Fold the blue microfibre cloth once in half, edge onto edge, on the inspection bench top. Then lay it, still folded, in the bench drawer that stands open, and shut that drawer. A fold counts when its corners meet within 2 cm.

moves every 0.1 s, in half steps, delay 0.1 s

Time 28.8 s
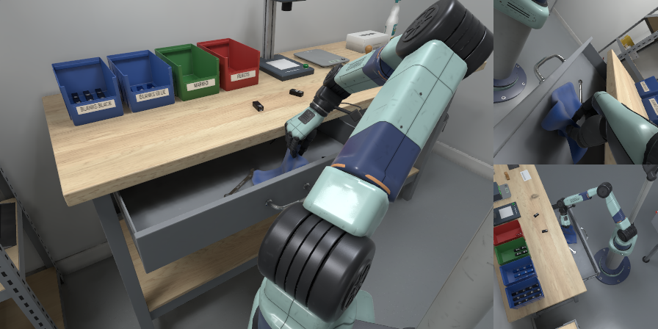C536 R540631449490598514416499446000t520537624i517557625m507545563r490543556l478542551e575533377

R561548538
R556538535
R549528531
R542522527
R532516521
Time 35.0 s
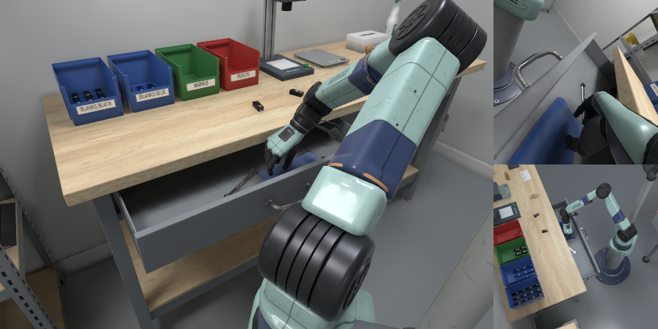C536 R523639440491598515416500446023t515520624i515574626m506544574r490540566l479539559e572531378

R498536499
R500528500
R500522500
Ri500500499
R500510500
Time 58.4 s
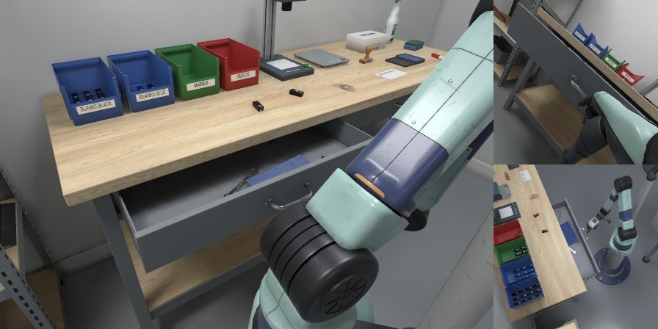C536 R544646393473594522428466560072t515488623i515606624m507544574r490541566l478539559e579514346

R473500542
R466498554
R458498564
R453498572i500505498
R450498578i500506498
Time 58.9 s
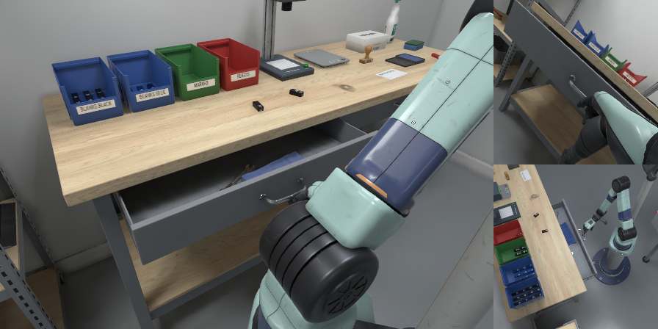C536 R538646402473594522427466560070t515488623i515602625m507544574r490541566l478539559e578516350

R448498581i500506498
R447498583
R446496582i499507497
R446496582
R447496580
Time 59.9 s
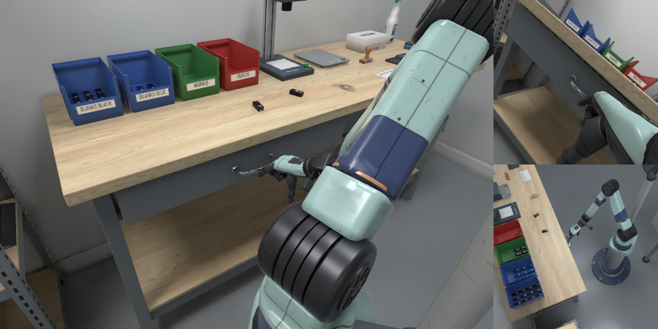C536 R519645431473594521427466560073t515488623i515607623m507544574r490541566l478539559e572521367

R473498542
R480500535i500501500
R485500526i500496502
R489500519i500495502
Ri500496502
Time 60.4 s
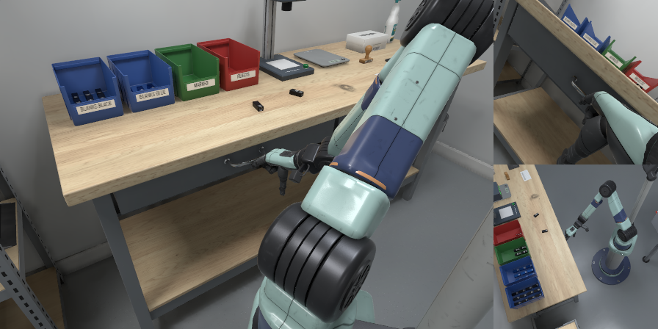C536 R515645438473594522427466560073t515488623i515608623m507544574r490541566l478539559e571523371

hold
hold
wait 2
R504500493
R508498486
R519494472
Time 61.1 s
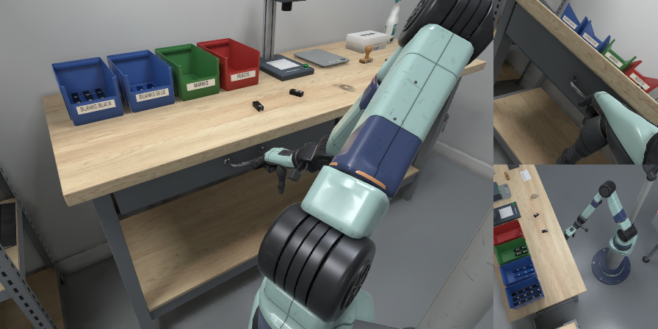C536 R515645438473594522428466560072t515488623i515604624m507544574r490541566l478539559e571523371

R528490456
R539488441
R544486428
R546486429
R541488433
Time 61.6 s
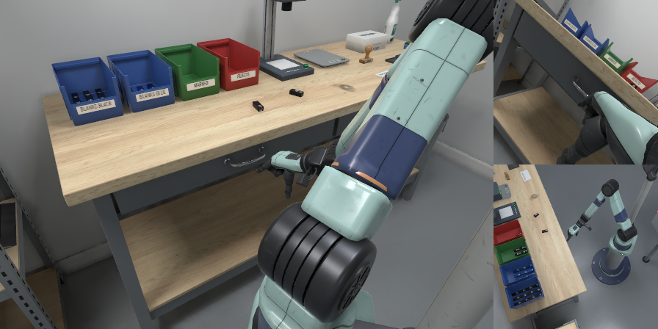C536 R521643429473594522428465560072t515488623i515604624m507544574r490541566l478539559e573519363

R533490447
R522492462
R515496479
hold
hold
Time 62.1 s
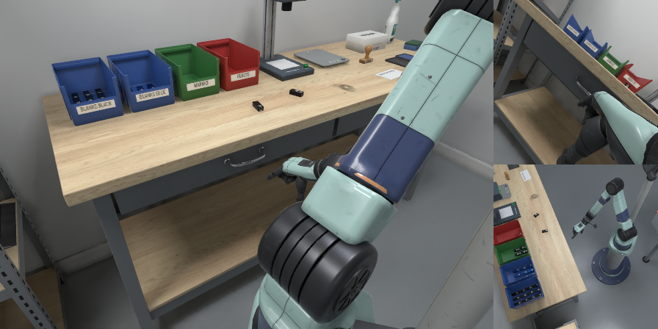C536 R526642420473594522428465560072t515488623i515604624m507544574r490541566l478539559e573516359

hold
hold
hold
hold
hold
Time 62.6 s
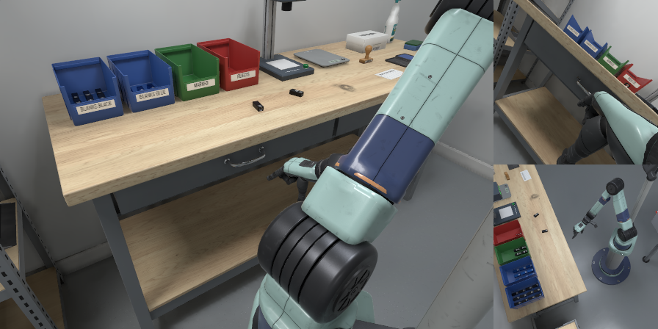C536 R526642420473594522428466560072t515488623i515604624m507544574r490541566l478539559e573516358

hold
hold
hold
hold
hold
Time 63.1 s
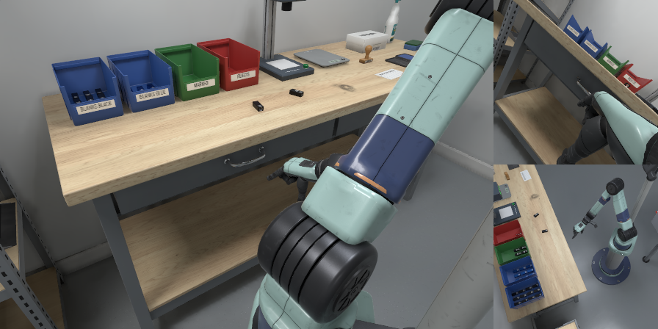C536 R526642420473594522428466560072t515488623i515604624m507544574r490541566l478539559e573516359

done
